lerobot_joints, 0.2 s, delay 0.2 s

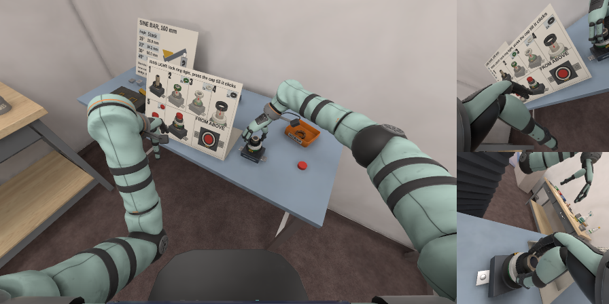R joints 68 30 -63 49 137 -88 -58, 543 -101 948, 0 0 -100, -26 97 0, 41, tips 13 10 105, 18 64 105, 3 63 105. L joints 28 -7 6 129 56 -156 62, 432 194 1064, 0 0 -100, -100 0 0, 81, tips 13 10 103, 18 -89 104, 3 -90 105. Torso joints 341. Base. Head 0 50. Camera 91 0 1464, 61 0 -79, 0 -100 0
{"right_j1.pos": 68.2, "right_j2.pos": 30.4, "right_j3.pos": -62.7, "right_j4.pos": 49.2, "right_j5.pos": 136.6, "right_j6.pos": -87.9, "right_j7.pos": -57.8, "right_grip.pos": 50, "right_thumb_x.pos": 12.9, "right_thumb_y.pos": 10.4, "right_thumb_z.pos": 104.5, "right_index_x.pos": 18.0, "right_index_y.pos": 64.3, "right_index_z.pos": 105.4, "right_middle_x.pos": 2.9, "right_middle_y.pos": 63.0, "right_middle_z.pos": 105.4, "left_j1.pos": 28.1, "left_j2.pos": -7.4, "left_j3.pos": 5.8, "left_j4.pos": 129.4, "left_j5.pos": 56.2, "left_j6.pos": -155.7, "left_j7.pos": 62.2, "left_grip.pos": 100, "left_thumb_x.pos": 12.7, "left_thumb_y.pos": 10.3, "left_thumb_z.pos": 103.3, "left_index_x.pos": 17.8, "left_index_y.pos": -89.0, "left_index_z.pos": 104.3, "left_middle_x.pos": 3.4, "left_middle_y.pos": -89.5, "left_middle_z.pos": 105.2, "t1.pos": 340.7, "forward.pos": 0.0, "left.pos": 0.0, "turn_left.pos": 0.0, "pan.pos": -0.1, "tilt.pos": 50.0}

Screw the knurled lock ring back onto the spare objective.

{"right_j1.pos": 68.2, "right_j2.pos": 30.4, "right_j3.pos": -62.7, "right_j4.pos": 49.1, "right_j5.pos": 136.6, "right_j6.pos": -87.9, "right_j7.pos": -57.8, "right_grip.pos": 28, "right_thumb_x.pos": 13.9, "right_thumb_y.pos": 27.2, "right_thumb_z.pos": 102.6, "right_index_x.pos": 17.1, "right_index_y.pos": 54.8, "right_index_z.pos": 103.5, "right_middle_x.pos": 3.6, "right_middle_y.pos": 59.2, "right_middle_z.pos": 104.2, "left_j1.pos": 28.1, "left_j2.pos": -7.3, "left_j3.pos": 5.8, "left_j4.pos": 129.3, "left_j5.pos": 56.2, "left_j6.pos": -155.7, "left_j7.pos": 62.2, "left_grip.pos": 100, "left_thumb_x.pos": 12.7, "left_thumb_y.pos": 10.3, "left_thumb_z.pos": 103.3, "left_index_x.pos": 17.8, "left_index_y.pos": -89.0, "left_index_z.pos": 104.3, "left_middle_x.pos": 3.4, "left_middle_y.pos": -89.5, "left_middle_z.pos": 105.2, "t1.pos": 340.7, "forward.pos": 0.0, "left.pos": 0.0, "turn_left.pos": 0.0, "pan.pos": -0.1, "tilt.pos": 50.0}
